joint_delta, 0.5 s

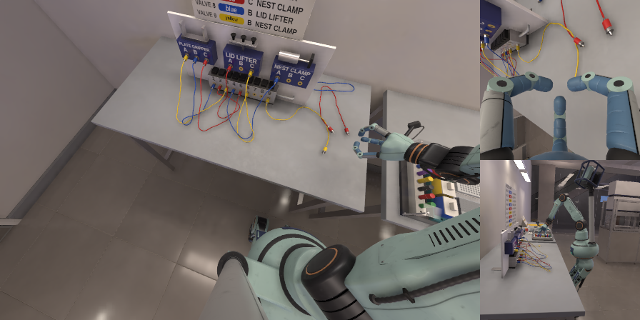R joints 36 26 119 74 59 36, 449 -102 133, 49 60 -63, -43 -46 -78, 24, tips 0 -20 132, 17 10 133, -18 10 133. Torso joints 285. Base. Head 18 68. Camera 26 228 661, 35 12 -93, 31 -95 0

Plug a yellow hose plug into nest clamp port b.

R468584337331610427499t500500500i500500500m500500500 B500500500 E499500
